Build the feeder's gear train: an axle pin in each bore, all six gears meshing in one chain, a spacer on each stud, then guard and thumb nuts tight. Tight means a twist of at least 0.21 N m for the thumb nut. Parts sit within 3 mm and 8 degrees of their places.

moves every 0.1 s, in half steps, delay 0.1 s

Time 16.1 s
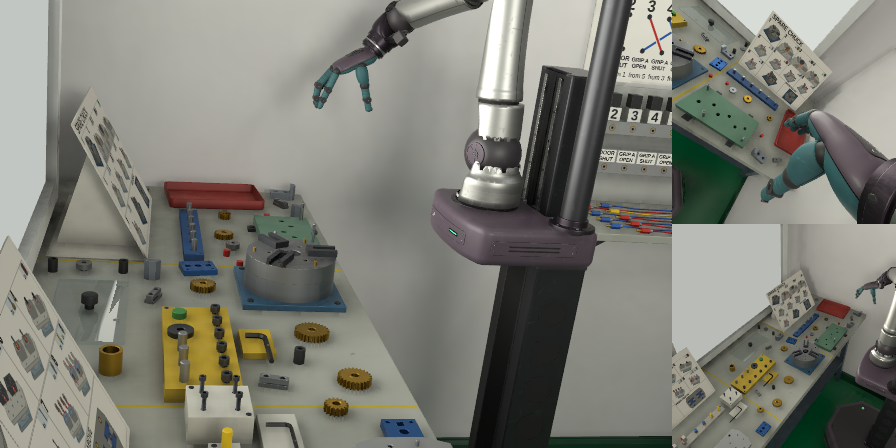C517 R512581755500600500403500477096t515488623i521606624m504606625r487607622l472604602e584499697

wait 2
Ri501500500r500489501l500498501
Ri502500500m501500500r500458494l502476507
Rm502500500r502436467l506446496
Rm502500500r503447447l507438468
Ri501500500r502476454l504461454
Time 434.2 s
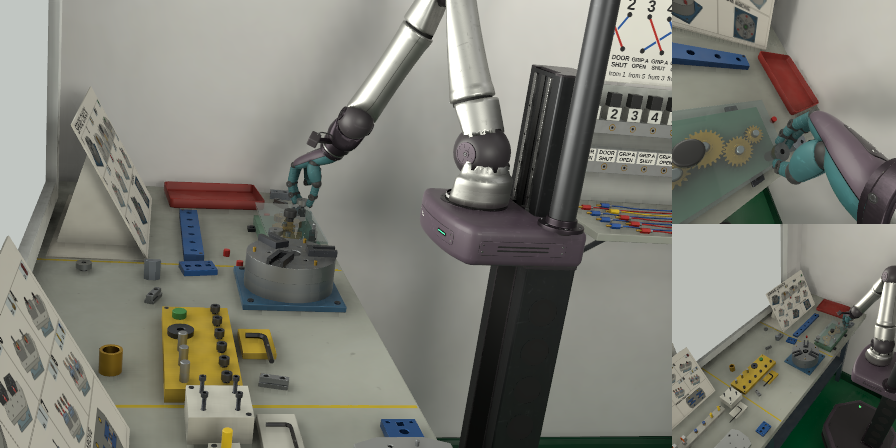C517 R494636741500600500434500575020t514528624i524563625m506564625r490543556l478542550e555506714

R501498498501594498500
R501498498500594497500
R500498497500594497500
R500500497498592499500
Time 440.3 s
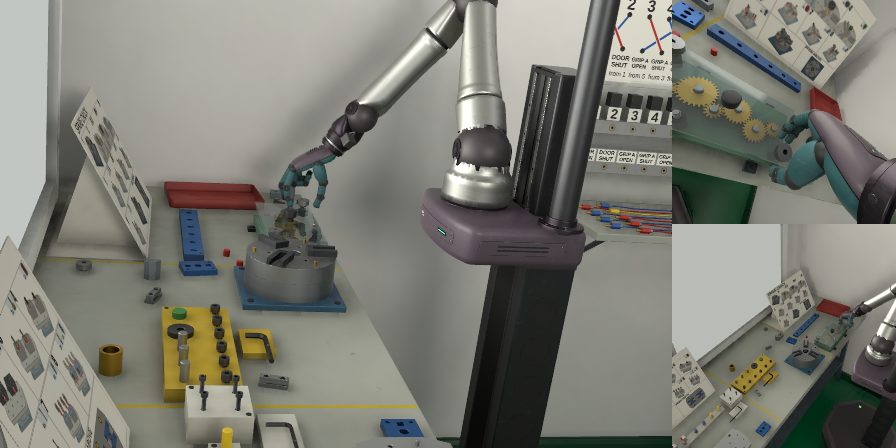C517 R495637740502600500400502491044t515517624i524576625m507577625r490541566l479539559e575515741

R498494509497376503500
R499496507497374503500
R501498506497374503500
R499500504497374500500
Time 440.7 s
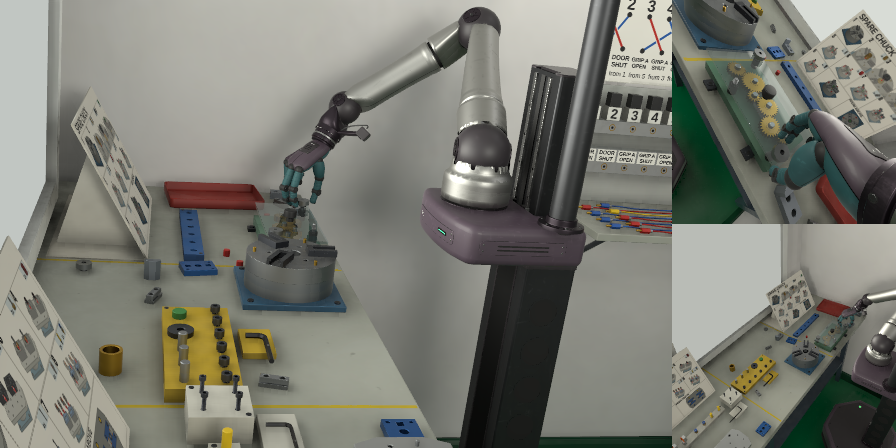C517 R495636741500600501437501422044t515517624i524576625m507577625r490541566l479539559e581535762

R499500502498374499500
R497500500498374499500
R498498499498372499500
R498498499498372499500
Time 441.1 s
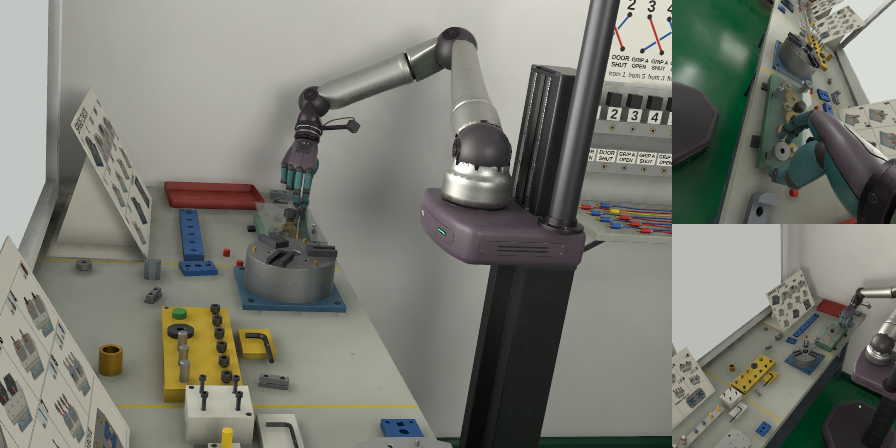C517 R494636742500600501494501400044t515517624i524576625m507577625r490541566l479539559e573544767

R498498499498372499500
R497500497500374497500
R498500496500374497500
R498498496500376497500
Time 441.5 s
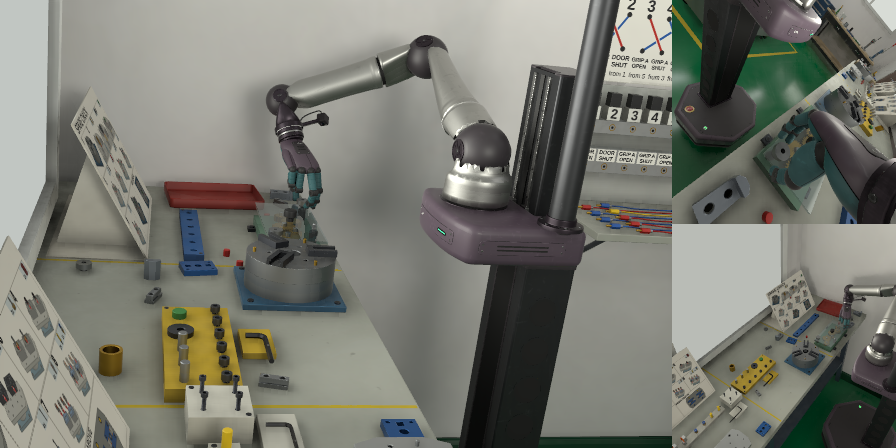C517 R494636742500600500568500426044t515517624i524576625m507577625r490541566l479539559e553551766

R500498497500382497500
R500498497500394497500e451502475
R500498497501408498500e464498481
R501498496500424500500e476496485
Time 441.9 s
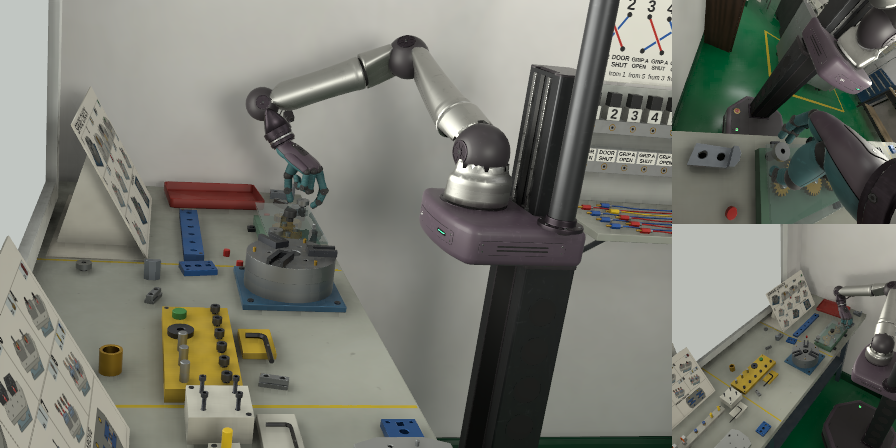C517 R494636742501600500598499479044t515517624i524576625m507577625r490541566l479539559e544551762

R501498496500440500500e486494489
R503500497500458500500
R501500498
hold
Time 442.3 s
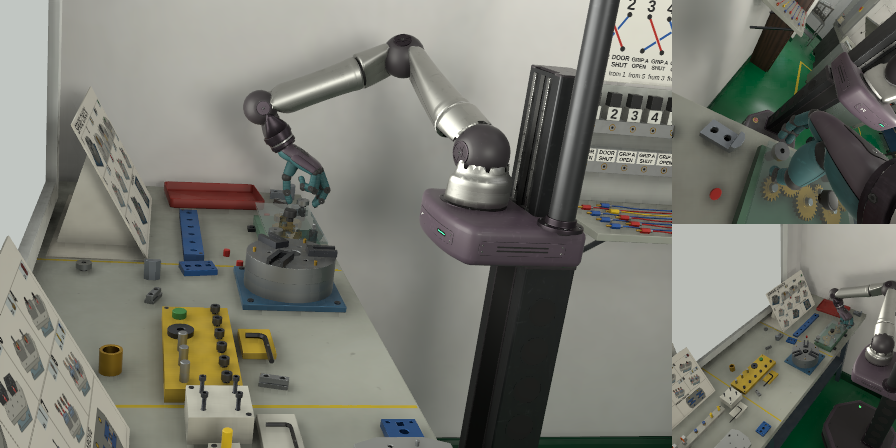C517 R494636741501600500600499506044t515517624i524576625m507577625r490541566l479539559e543551760

hold
R503500500
Rt500505500i500496500m500496500
Ri500495500
Rm500496500
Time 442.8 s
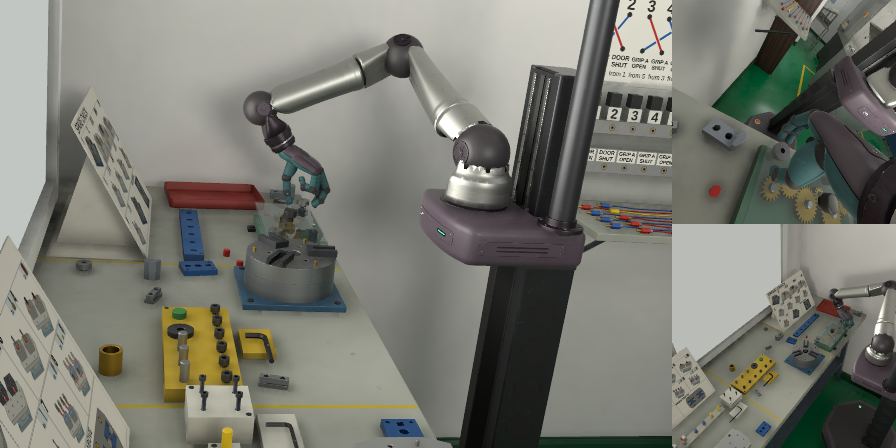C517 R494636741501600500600499508040t515519624i524575625m507575625r490541566l479539559e542550760

Rt501504500m500499500
Rt500501500m500499500
Rt501504500i500497500m500498500
Rt500502500
Rt500504500i500496500m500496500
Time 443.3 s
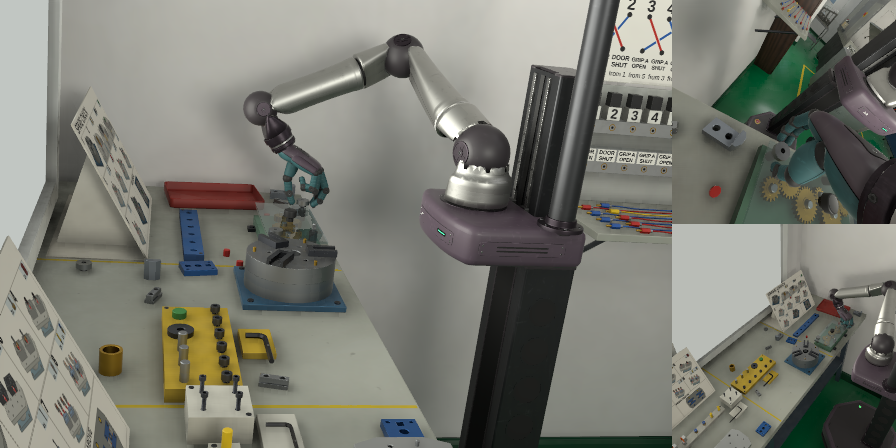C517 R494636741501600500600499508033t515523624i524571625m507572625r490541566l479539559e542550760

Rt500504500i500496500m500496500
Ri500496500m500496500
Rt500504500i500501500m500496500
Rt500502500i500499500m500499500
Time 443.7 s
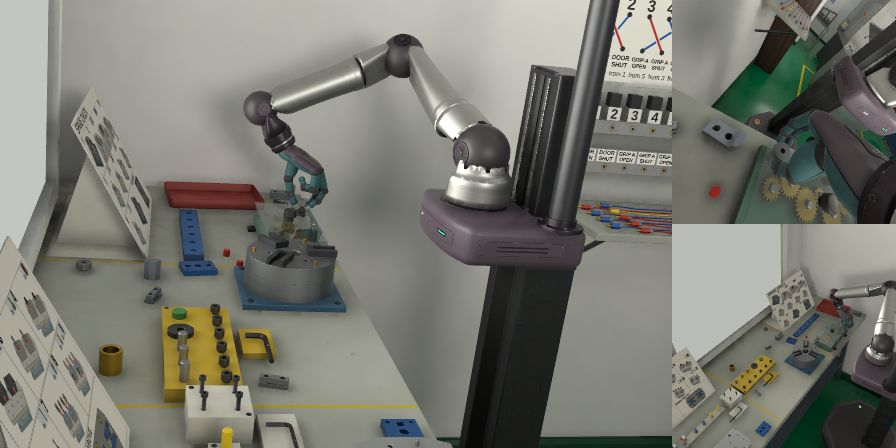C517 R494636741501600500600499508025t515527624i524567626m507567625r490541566l479539559e543550760

Rt500509498i499495499m500497499r500500499l500501499
Rt501513496i499492498m499494498r500500497l500500497
Rt501511497i499494499m499495498l501500497
Rt501512497i499494499m500494498r500500497l501500497
Ri499493498r500500497l501501497
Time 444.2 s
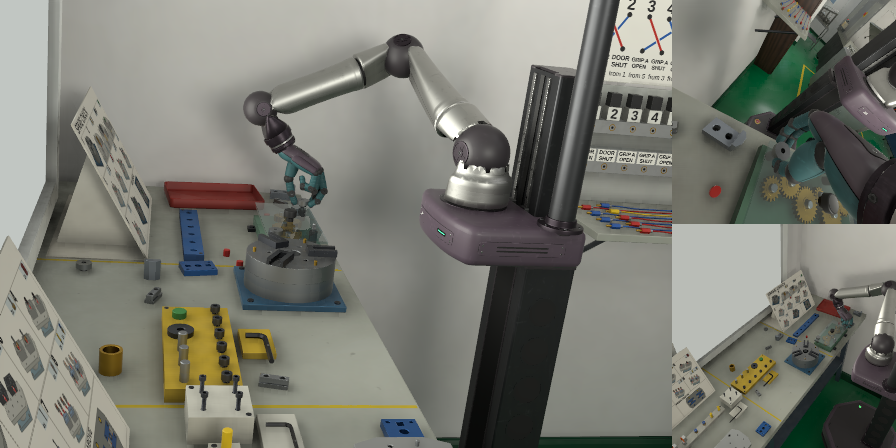C517 R494636741501600500600499508022t515529624i524567625m506567625r490541563l479539557e542550760

Rt501514496i499491498m500493498
Rr500500497l500500498
Rr500500497l500500498
Rt501515496
R501500498500504500500r500501498l500501498
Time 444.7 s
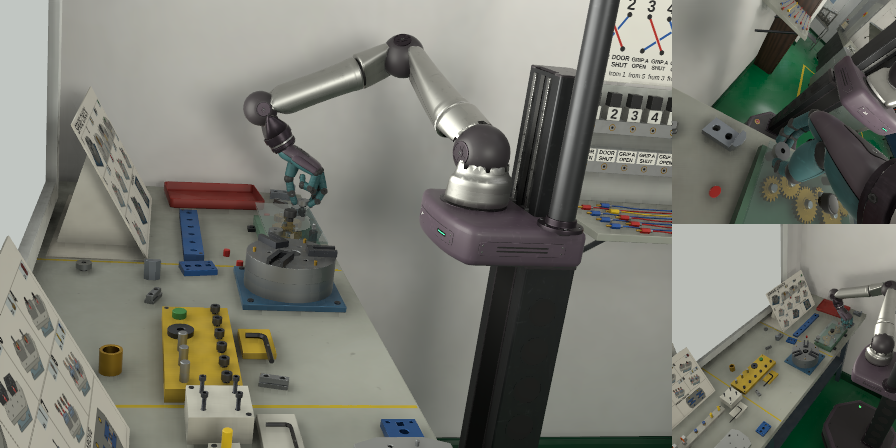C517 R494636741501600500600499508021t515529624i524566626m506566625r490540559l479540553e542550760

R501498498500512500500t501516495m500493497
R501498498500526500500i498491497r499501498
R501498498500542500500t502516495m500492497r499501499l500501499
R503498500502560501500t503517495i498490497
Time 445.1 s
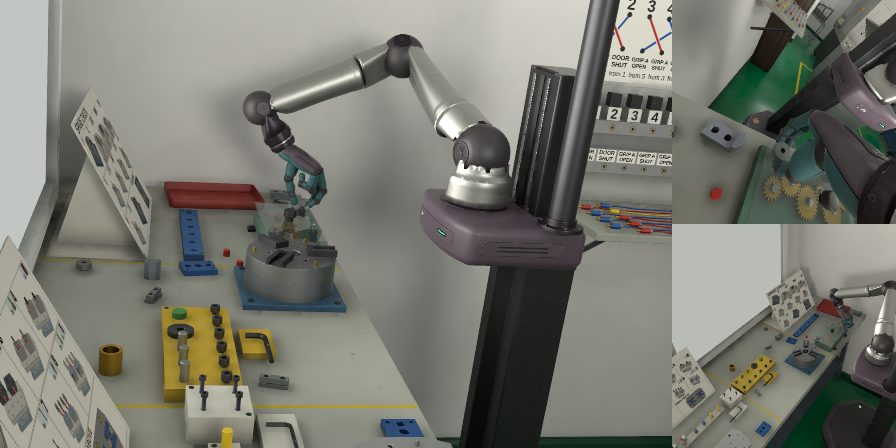C517 R494636742501600500600499502021t514530624i524566626m506566625r490541557l479540552e543551760

R501498498502576501500r500502499
R501498498502586501500e532508521
R501498498500592500500
R503498500500594500500
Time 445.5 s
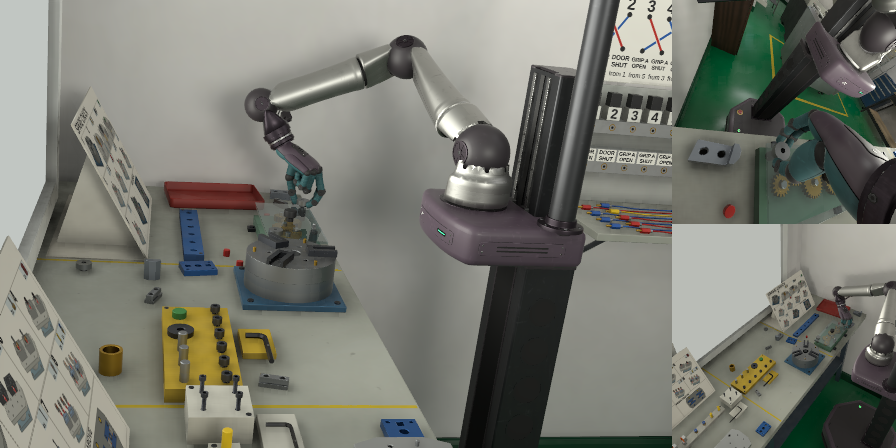C517 R494636742501600501591500459021t515530624i524566625m506566625r490543556l479541551e547552763

R502498501499596502500
R502498501499596502500
R500498500500596500500t502514496i499491498m500494498l500501500
R501498498500596500500t502515495i499490497e573484516
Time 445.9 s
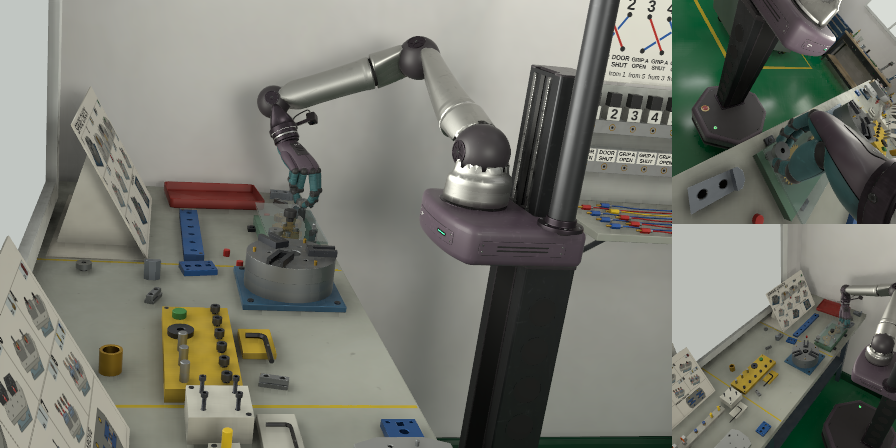C517 R494636742501600500558500418021t515530624i524566625m506566625r490543556l479541551e556550766

R501498498502596501500t502518494i498489497m500492497
R501498498500596503500t501513496i498491497m500495498
R501498498500596503500i498492498
R501498498499596502500
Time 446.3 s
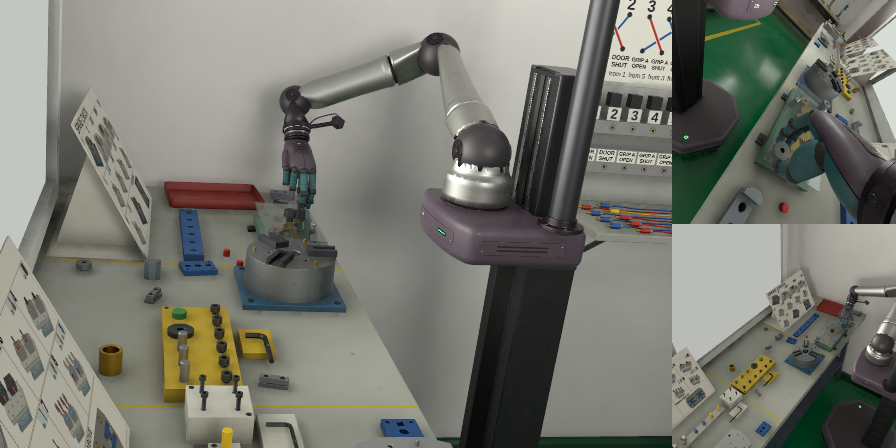C517 R494637742501600500515500401021t515530624i524566625m506565625r490543556l478542551e565547767

R502498501500596500500t502513496
R503498500500596500500
R503498500502596501500
R501498498502596501500
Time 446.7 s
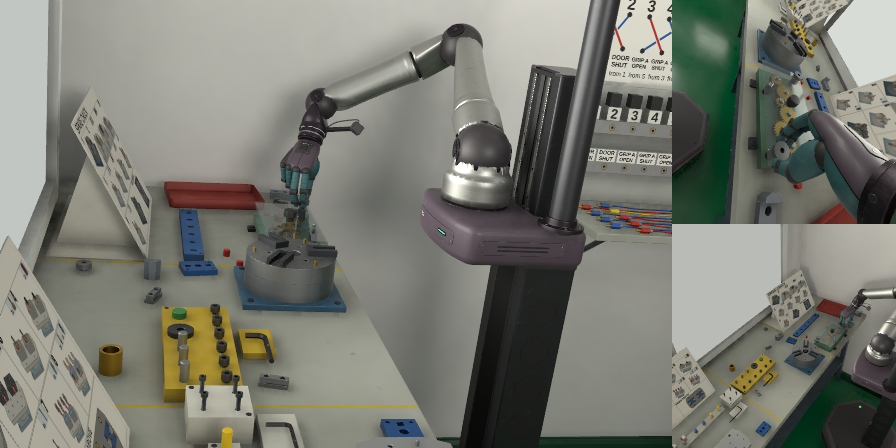C517 R494637742501600500456500410021t515529624i524566625m506565624r490543556l478542551e579538764

R501496498502596501500
R501498498502596501500
R501498498502596501500
R501498498502596501500t502515496i499492498
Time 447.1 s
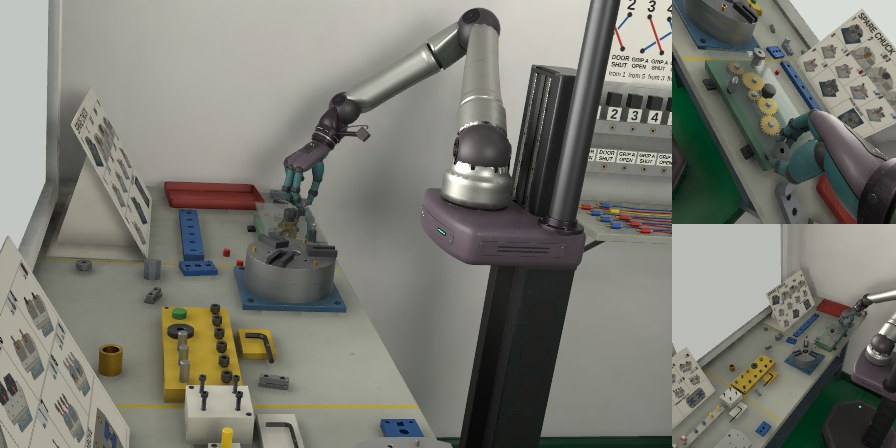C517 R494637742501600500420501440021t515529624i524566625m506565624r490543556l478542551e583530758

R501498498502596501500t502514496m500496499
R501498498502596501500t503516496m500495499
R501498498502596501500t504518494i498491497m500494498
R501498498503596500500t504520494i498490497m500493498
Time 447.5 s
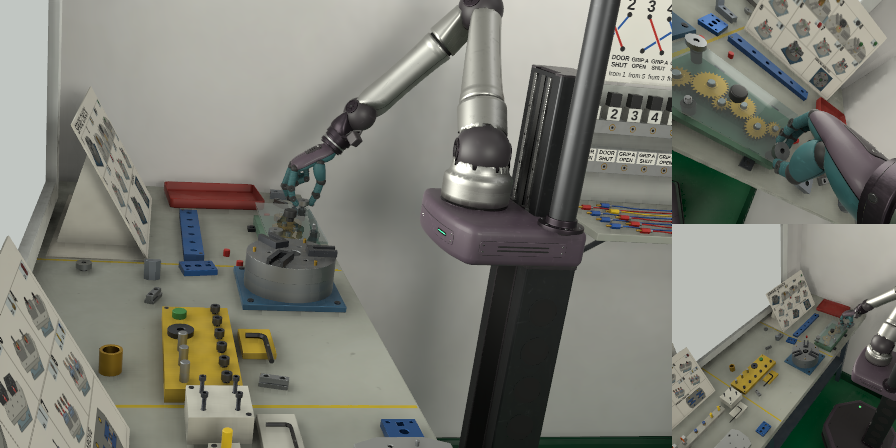C517 R495637741501600499400501490021t514529624i524565625m506565625r490543556l478542551e579518745

R498498499503594500500e405444373
R498496499503594500500t505520494e409458378
R500496500503594500500
R500496500503594500500
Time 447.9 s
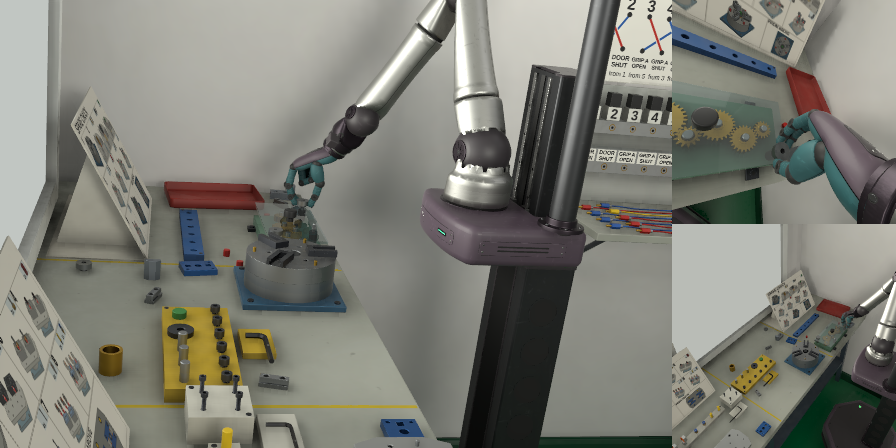C517 R495637741500600499409501542020t514529624i524565625m506564625r490543556l478542551e565509727

R498496499503594500500e436494424
R498498499503596500500
R498498499501596498500
R498498499501596498500
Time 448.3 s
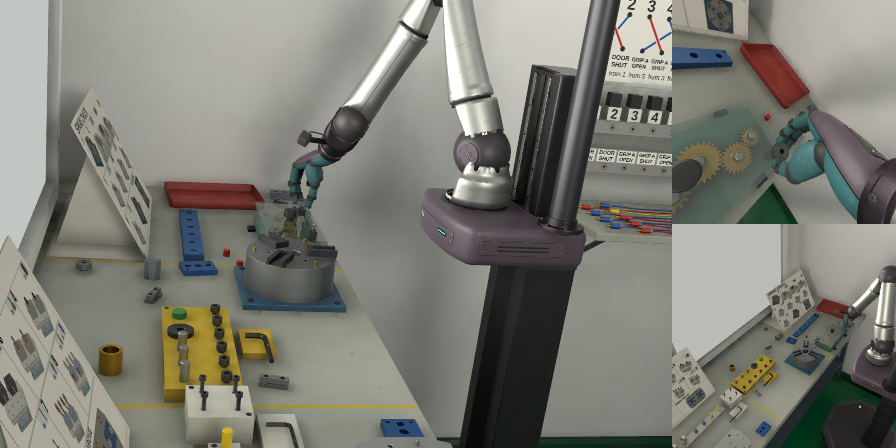C517 R495636741499600500449500586021t515528624i524564625m506564625r490543556l478542551e552507713

R498498499500596497500
R497498497500596497500
R497498497500594497500
R497498497500594500500
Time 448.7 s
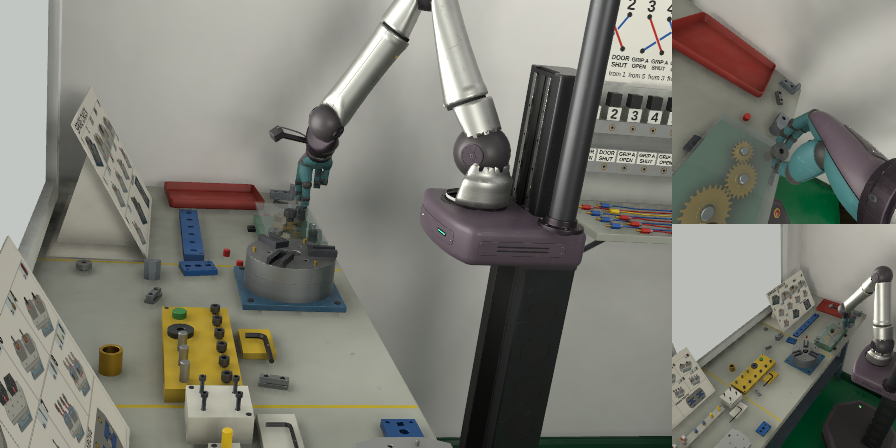C517 R495636741500600500494500600020t515528624i524564625m506563625r490543556l478542551e546510712

R497498497500596500500e451536527
R497498500500596500500
R497498500500596500500
R497498500500596500500
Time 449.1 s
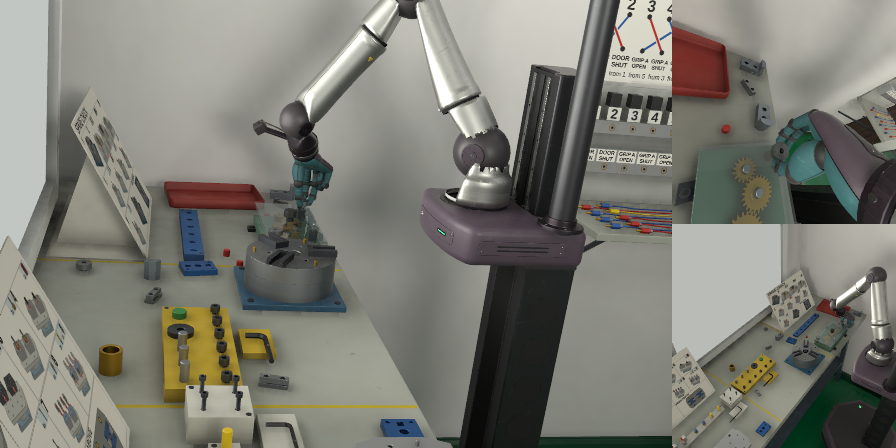C517 R494636741500600501546499589020t515529624i524565625m507564625r490543556l478542551e538515715

R497498500500596500500
R499498502500592500500
R497498503500582500500
R497498503499570502500
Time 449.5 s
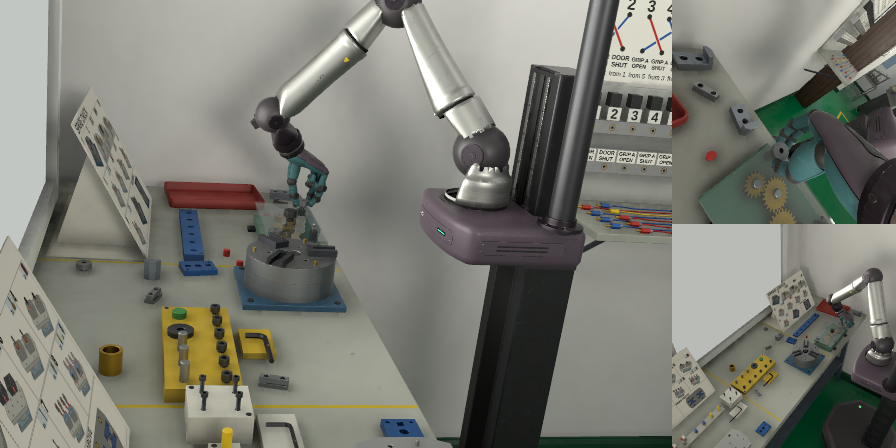C517 R494636741501600501585499553020t515529624i524565625m507564625r490543556l478542551e532520719

R497498503499554502500
R497498503499538502500
R499498502500522500500
Rt502513497i499494499m500497499
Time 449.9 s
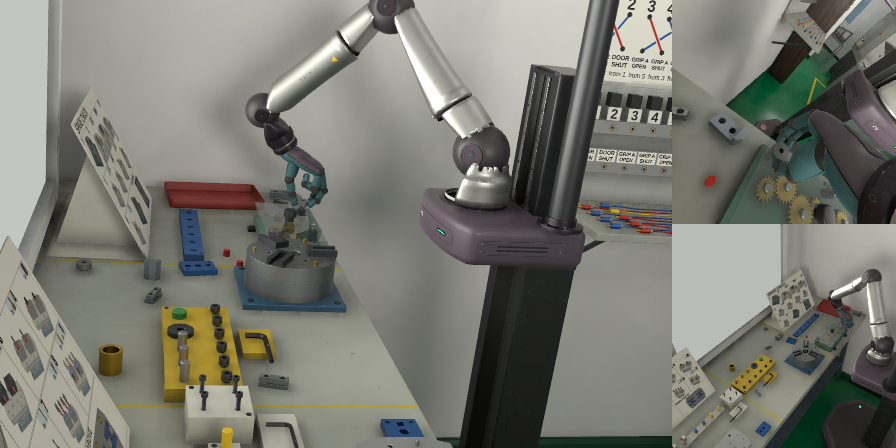C517 R494636741501600500598499522020t515529624i524565625m506564625r490543556l478542551e530524722

R500498503t500502500i500499500m500499500
Rt500498500i500502500m500501500
Rt500496500i500503500m500503500
Rt501492500i500508500m500508500r500499501l500499501
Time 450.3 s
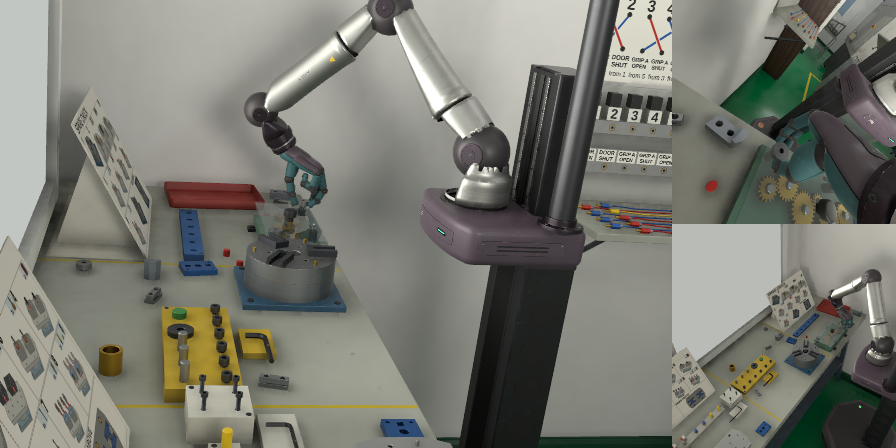C517 R494636741501600500599499517023t514527625i524566626m506565625r490543556l478542551e529524723

Rt501489500i500510500m500512500r500500503
Rt500492500i500507500r500499505l501498505
Rt500496500m500505500r500497505l500499503
Rr500498506l501498506
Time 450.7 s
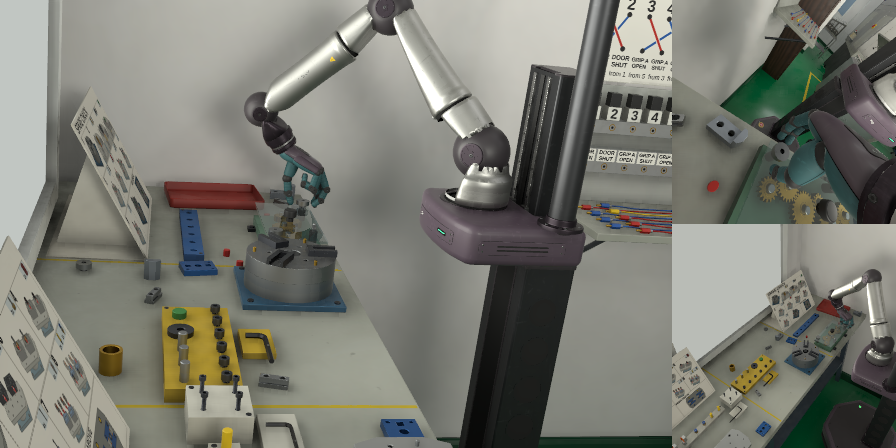C517 R494636741501600500599499517043t515518625i524576626m507576625r490543559l478541552e529524723

Rm500499500r500500503
Rr500501503l501499504
Rr500500502
hold
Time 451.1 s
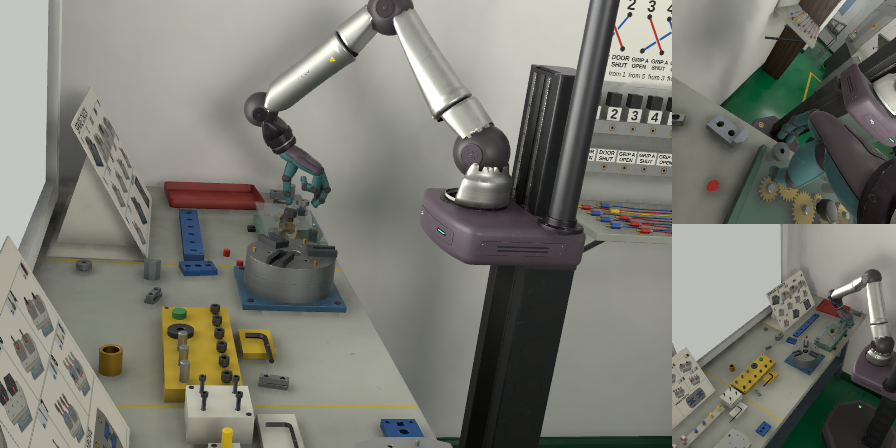C517 R494636741501600500598499517044t515517625i524576626m506576625r490541565l479539559e529524723

Rl500500501
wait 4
R501498498500490500500
R503498500499476502500
R501498498499458502500
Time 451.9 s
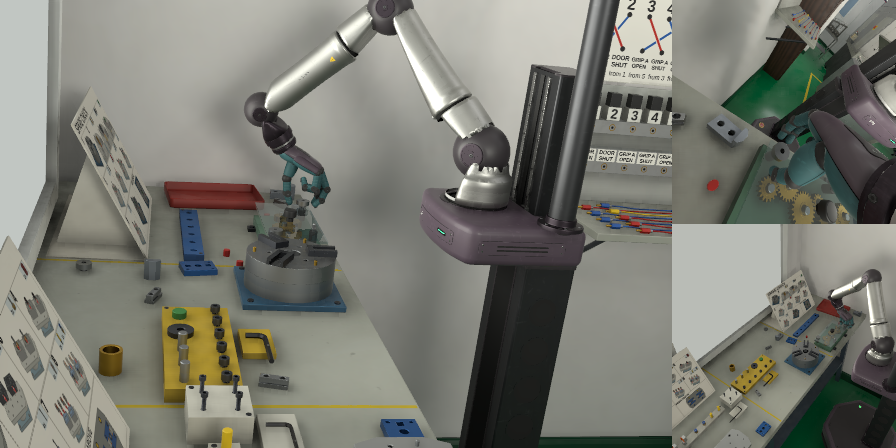C517 R494636741501600500598499520044t515517625i524576626m506576625r490541566l479539560e529524723

R503498500500442500500
R501500498500424500500
R503498500500408500500
R503498500500394500500
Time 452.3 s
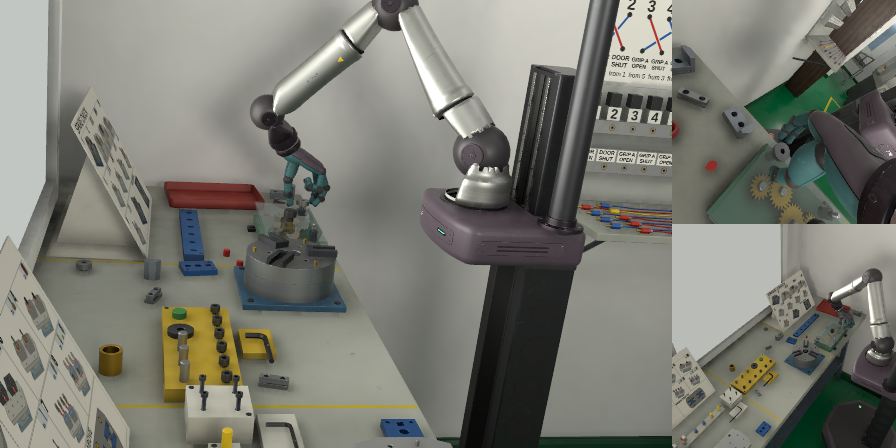C517 R494636741501600500582499557044t515517625i524576626m506576625r490541566l479539560e532520719

R503498500500382500500
R503498497500376500500
R504498498500374500500
R504498498500374500500
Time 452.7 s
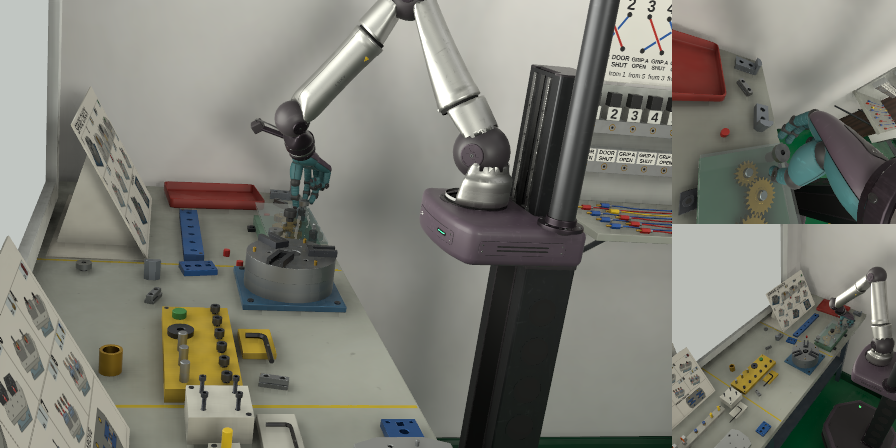C517 R494636742501600500529500596044t515517625i524576626m507576625r490541566l479539560e540513715

R504498498500372500500
R503498500500374500500
R504500498500376500500
R504500498499386502500
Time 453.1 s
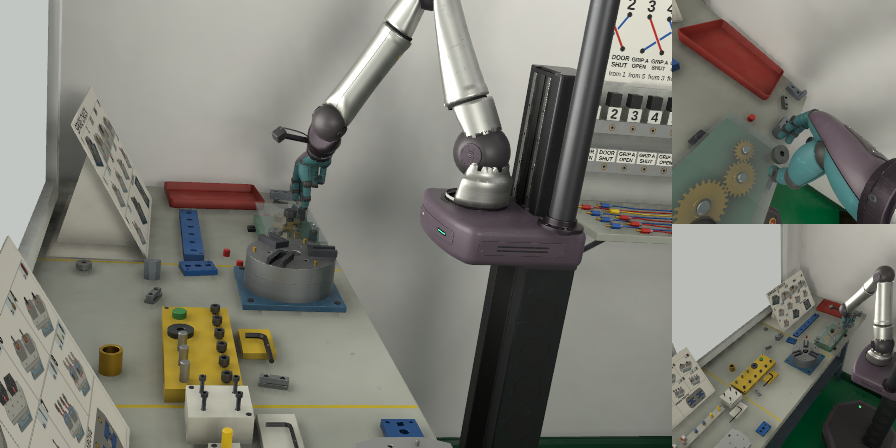C517 R494636742501600501468499595044t515517625i524576626m507576625r490541566l479539560e548509714

R507500495497394500500e557490532
R508500496498402499500e562500559
R507500498498406499500e574512587
R504500501498408499500e584526608
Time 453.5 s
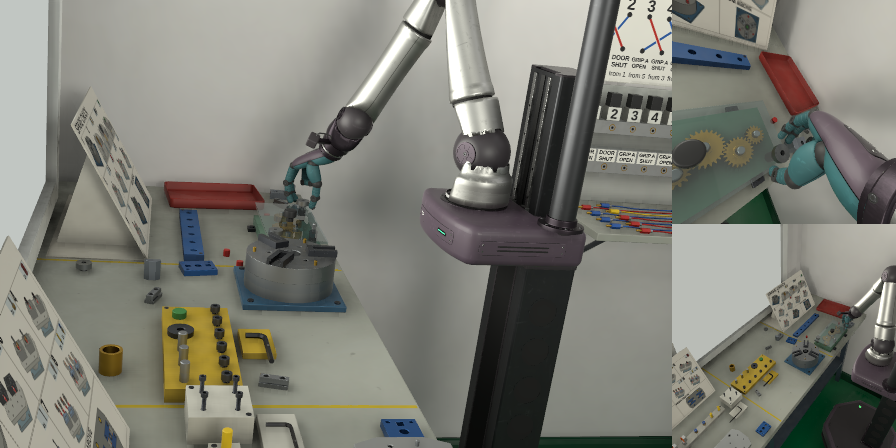C517 R494636741501600501420500560044t515517625i524576626m507576625r490541566l479539560e557507717

R502500504497404500500
R501498506499394502500
R501496508497384503500
R501496508497378503500
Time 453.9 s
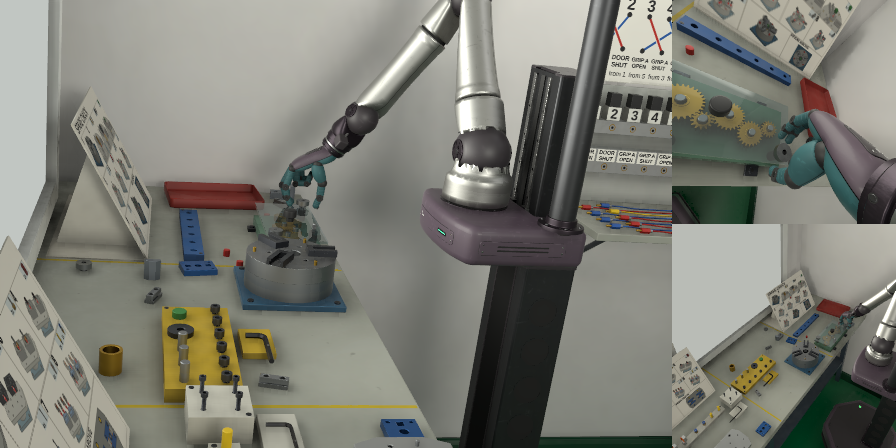C517 R494637740502600501400502499044t515517625i524576626m507576625r490541566l479539560e575515741

R501496508497376503500
R499496507497374503500
R499496507497374503500
R499498507497374500500
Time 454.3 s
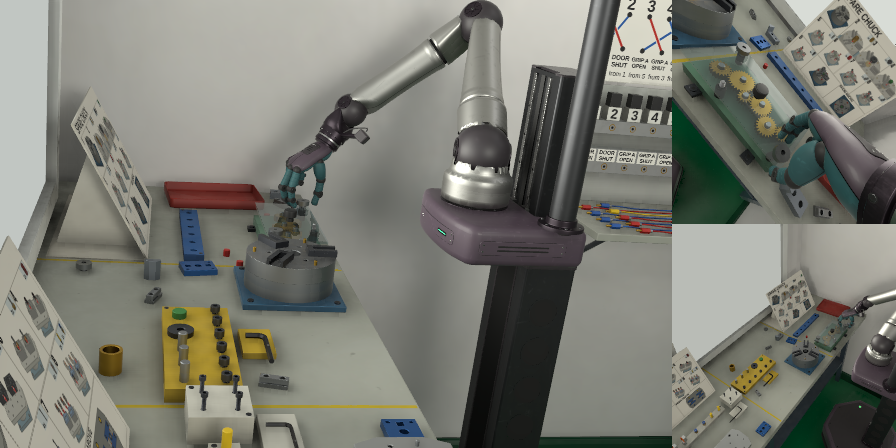C517 R494636741501600501424501435044t515517625i524576626m507576625r490541566l479539560e582531758

R499498504497374500500
R497500503498374499500
R497500500498374499500
R497500500498374499500
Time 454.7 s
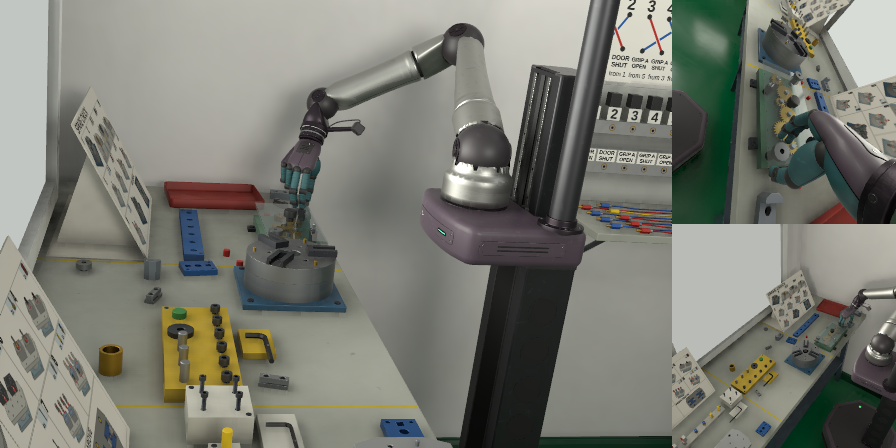C517 R494636742500600501477501403044t515517625i524576626m507576625r490541566l479539560e576541765

R498498499498374499500
R497498497498372499500
R497498497498372499500
R497498497500372497500
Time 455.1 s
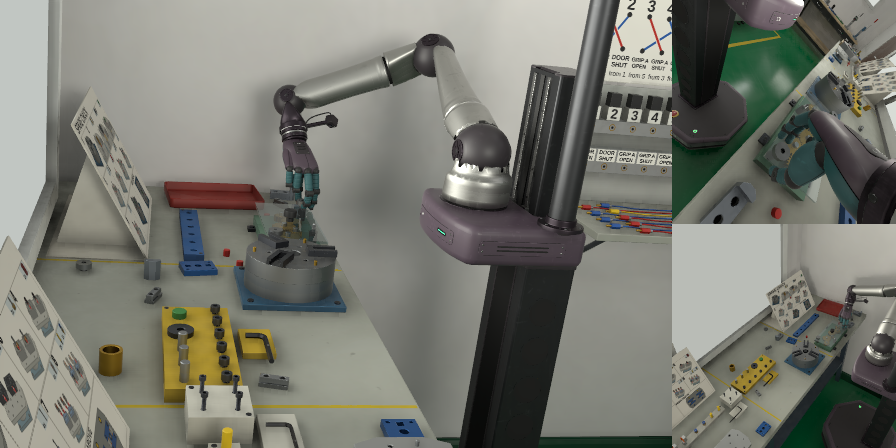C517 R494636742499600500554500416044t515517625i524576626m507576625r490541566l479539560e557550766

R498498496500376497500
R501498496500382497500e435508475
R501498496500394497500
R500500497500408500500
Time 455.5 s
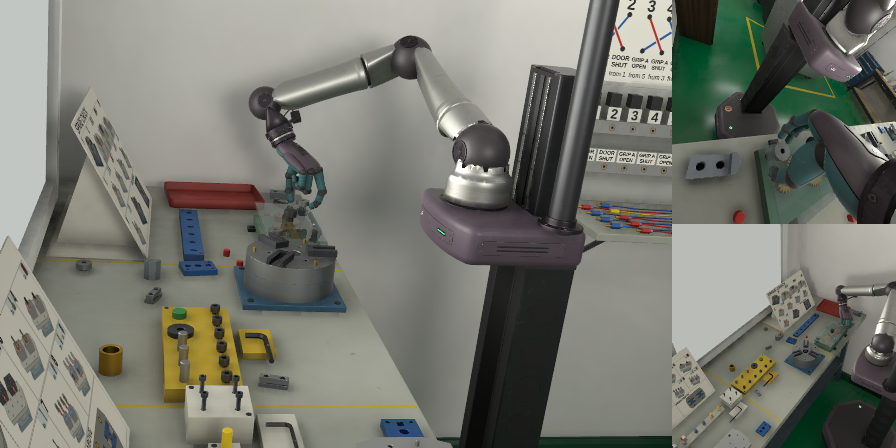C517 R494636742500600500592500461044t515517625i524576626m507576625r490541566l479539560e548551763

R500498497500424500500
R500498497500442500500
R503498497501458498500
R501500498
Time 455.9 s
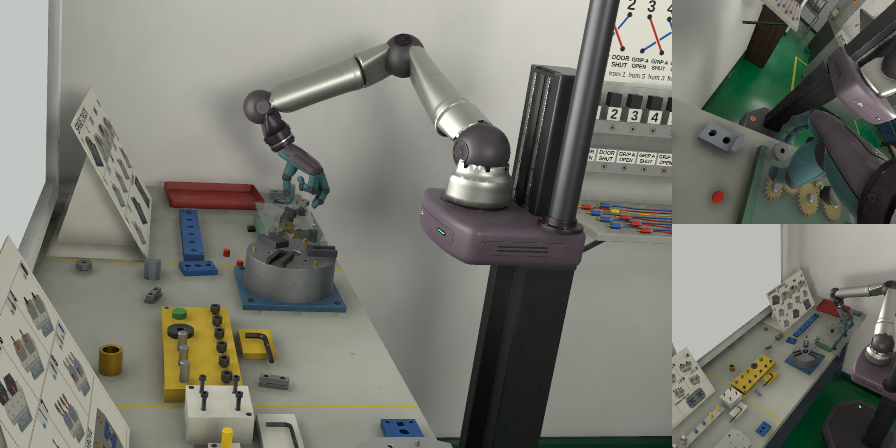C517 R494636741501600500600499504044t515517625i524576626m507576625r490541566l479539560e542550760

hold
hold
hold
Rt500505500i500495500m500495500
Rt500506499i500497499m500498499
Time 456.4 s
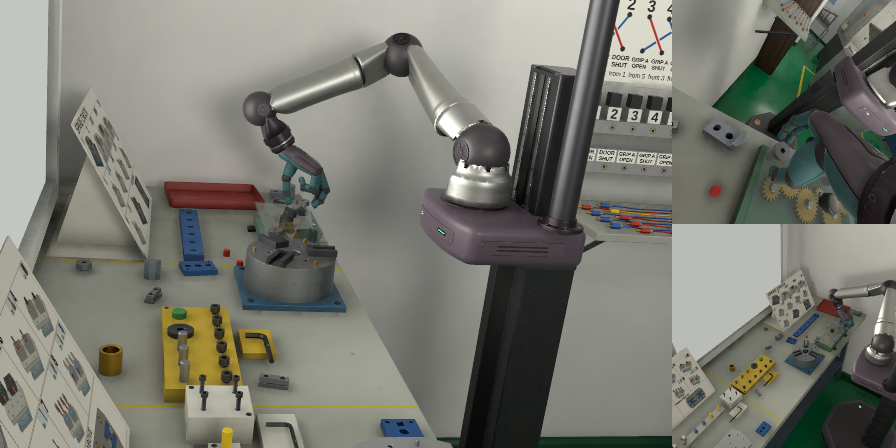C517 R494637742501600500600499509044t515517625i524576626m507576625r490541566l479539560e542550760

Rt500504500i500496500m500497500
Rt500506499i500497499m500497499l500500499
Rt500501500i500499500m500498500l500500499
Rt500505500i500498500m500498500
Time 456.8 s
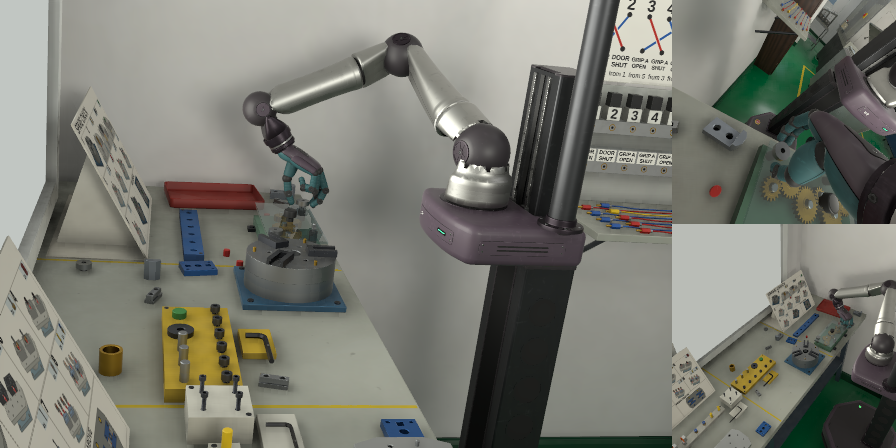C517 R494637742501600500600499509032t515524624i524571625m506571625r490541566l479539559e542550760

Rt500502501i500497501m500497501l500500501
Rt500503500i500496500m500496500l500500501
Rt500504500i500495500m500496500
Rt500505500i500494500m500495500
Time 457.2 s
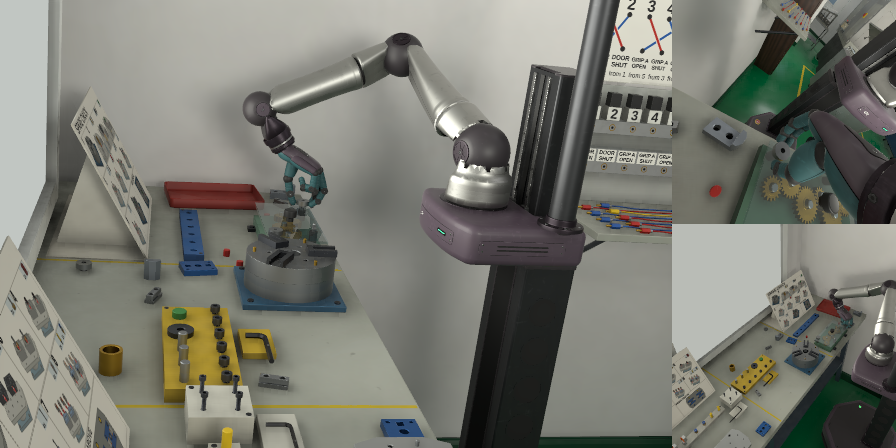C517 R494637742501600500600499508026t515527624i524567625m506568625r490541566l479539560e542550760

Ri500499500m500500501
Rt500505498i499497499m500498499l500500499
Rt501513496i499494498m500494497r500500497l501500497
Rt502520493i498490497m499490496
Rt502519494r500500497
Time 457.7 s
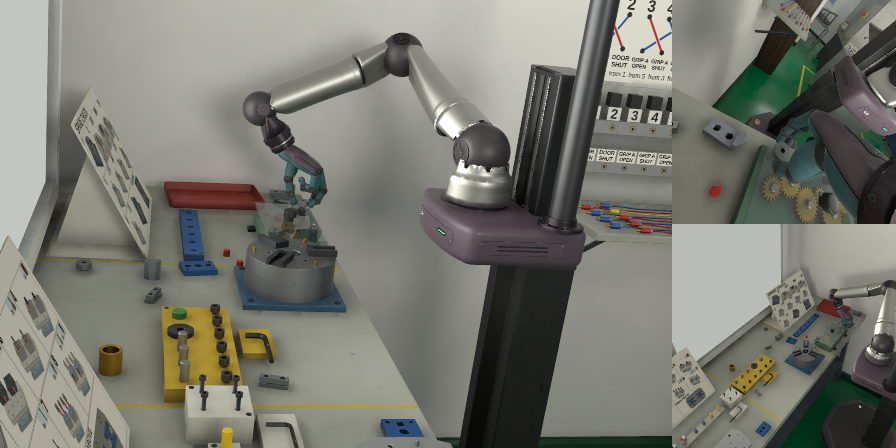C517 R494637742501600500600499508023t515529624i524567626m507567625r490541565l479539559e542550760

Rt502519494i499489497r500500497l501500497
Rt501513497i499492498m500494498
Rr500500497
Rr500500497l500500498
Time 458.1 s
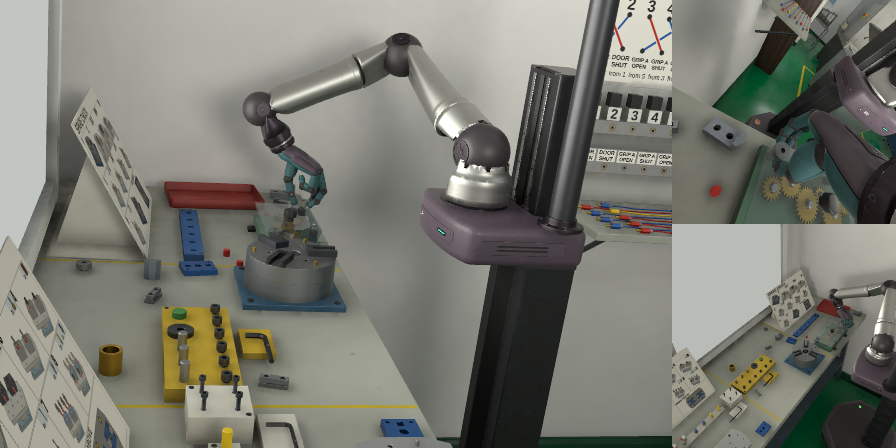C517 R494637742501600500600499509021t515529624i524566625m506566625r490541561l480539555e542550760

Rl500500498
hold
Rr500501498l500501499
hold
R503498497
Rr499501499l500501499
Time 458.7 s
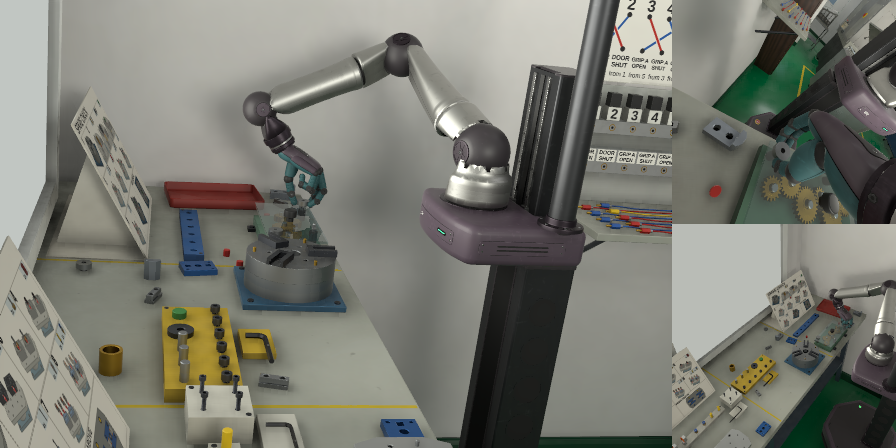C517 R494637741501600500600499508022t515529624i524566625m506566625r490541557l479540552e542550760

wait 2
R503498497499510502500r500501499l500501499
R503498497500522500500
R501498498500538500500t502514496r500501499e510510510
R501498498500552500500e513512513
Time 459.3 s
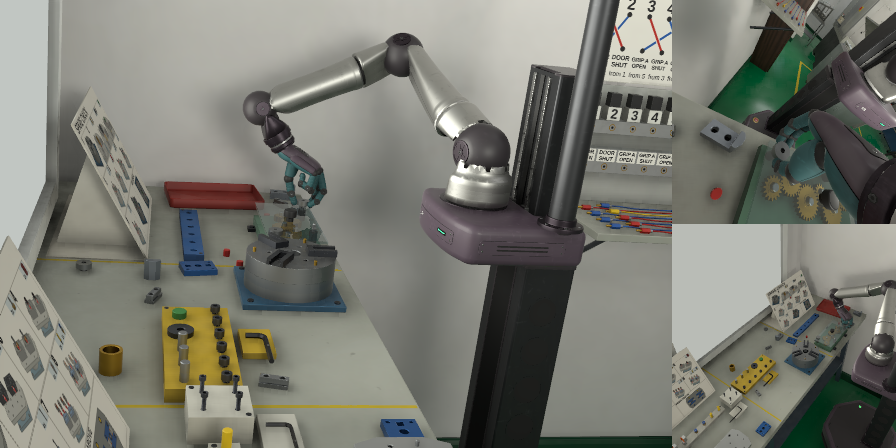C517 R494637741501600500600499502022t515529624i524566625m506566625r490542556l478542551e542550760

R501498498500568500500t502513496e520512517
R501498498502582501500t501513496e529508519
R501498498502590501500
R501498498500594500500
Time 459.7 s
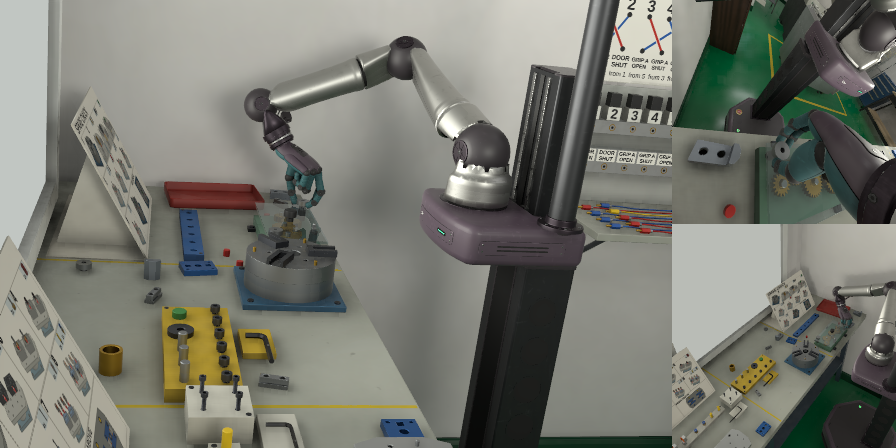C517 R494637742501600500591499458022t515529624i524566625m506566625r490543556l478542551e546552763

R501498498500596500500
R501498498500596500500
R501498498500596503500
R501498498500596503500e573486519
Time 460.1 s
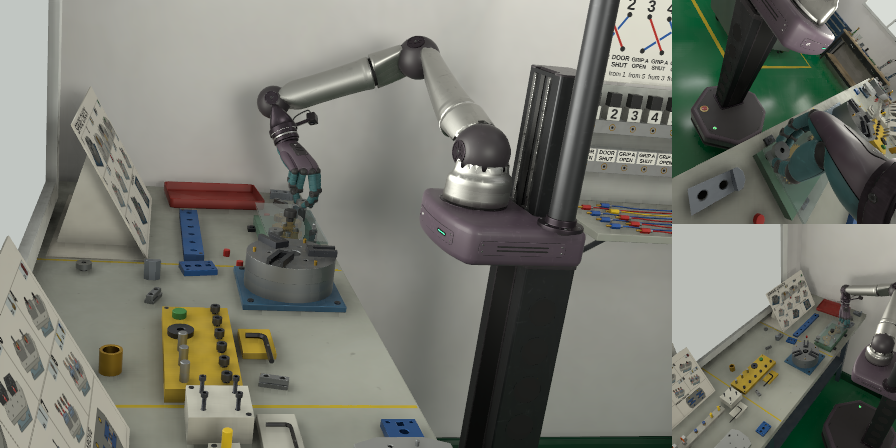C517 R494637742501600500562500422022t515529624i524566625m506566625r490543556l478542551e552551765

R501498498499596502500
R501498498500596500500
R501498498500596500500
R501498498502596501500
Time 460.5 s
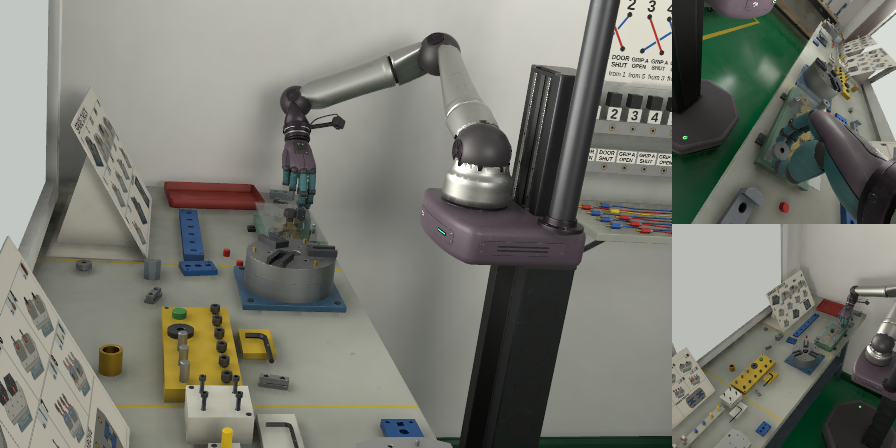C517 R494637742501600500507500400022t516529624i524566625m506565625r490543556l478542551e567546767

R501498498500596503500t500515496i499492498
R501498498500596503500
R501498498499596502500
R501498498500596500500t501514496i499493498m500496499
